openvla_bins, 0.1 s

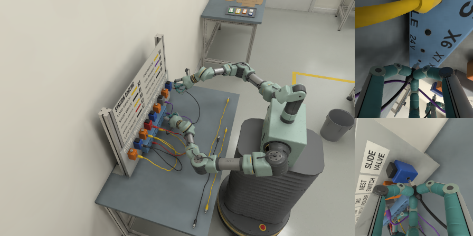R -10 -209 1696, -76 32 57, 63 60 50, 10, tips 0 -9 132, 15 6 132, -13 6 132. L -65 -2 1668, -53 -28 80, -79 -18 -58, 9, tips 0 7 130, 14 -7 133, -14 -6 133. Base. Camera 1299, -3 -66 -75

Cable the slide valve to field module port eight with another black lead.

127 128 128 128 128 128 0 128 128 128 128 128 128 128 128 128 127 128 128 128 128 128 0 128 128 128 128 128 128 128 128 128 128 128 128
